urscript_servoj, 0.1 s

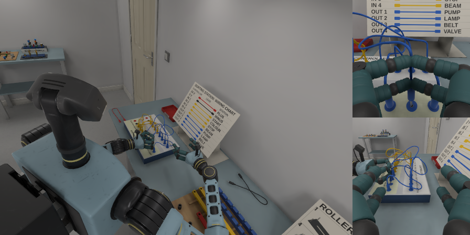R joints 10 50 -22 110 122 -32 18, 516 -118 199, 50 86 -7, 87 -50 0, 85, tips 19 -50 131, 19 51 131, -19 50 131, -19 -50 131. L joints 2 30 -31 110 -11 -11 128, 549 82 118, 87 -49 -7, -50 -87 0, 0, tips 19 5 109, 19 -6 109, -19 -6 109, -19 6 109. Torso joints 689. Base. Camera -127 -382 862, 73 37 -58, 50 -86 9
servoj([0.1783, 0.8680, -0.3809, 1.9209, 2.1369, -0.5648, 0.3209]) # right
rq_move(61) # right
set_thumb([0.019, -0.050, 0.131]) # right
set_index([0.019, 0.051, 0.131]) # right
set_middle([-0.019, 0.050, 0.131]) # right
set_ring([-0.019, -0.050, 0.131]) # right
servoj([0.0386, 0.5292, -0.5419, 1.9207, -0.1894, -0.1903, 2.2270]) # left
rq_move(255) # left
set_thumb([0.019, 0.005, 0.109]) # left
set_index([0.019, -0.006, 0.109]) # left
set_middle([-0.019, -0.006, 0.109]) # left
set_ring([-0.019, 0.006, 0.109]) # left
set_torso([0.689])
set_base([0.000, 0.000, 0.0000])

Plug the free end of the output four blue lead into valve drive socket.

servoj([0.1764, 0.8677, -0.3805, 1.9218, 2.1369, -0.5642, 0.3197]) # right
rq_move(62) # right
servoj([0.0342, 0.5153, -0.5405, 1.9023, -0.1963, -0.1754, 2.2213]) # left
set_thumb([0.019, -0.002, 0.103]) # left
set_index([0.019, 0.004, 0.101]) # left
set_middle([-0.019, 0.003, 0.101]) # left
set_ring([-0.019, -0.003, 0.101]) # left
set_base([0.000, 0.000, -0.0002])
